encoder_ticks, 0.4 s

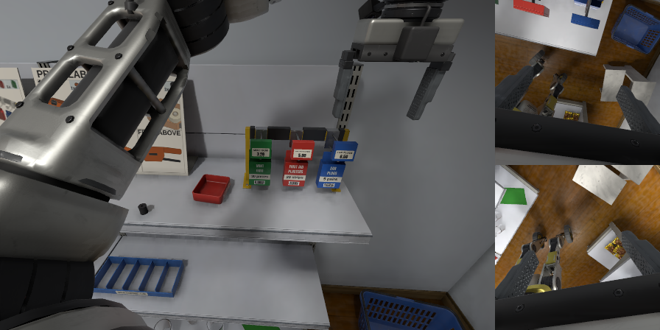R joints 133 67 -104 93 -71 115 -152, 388 -383 244, 0 0 -100, 0 -100 0, 110. L joints 127 18 -106 64 121 -103 81, 498 118 271, 2 2 -100, 60 -80 0, 110. Torso joints 482. Base. Head 41 32. Camera 108 58 377, 64 55 -53, 65 -76 0
3566,2808,864,3103,1238,3356,322,110,3494,2257,845,2777,3429,881,2966,110,482,0,0,2048,2509,2413

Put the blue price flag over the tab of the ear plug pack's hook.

done
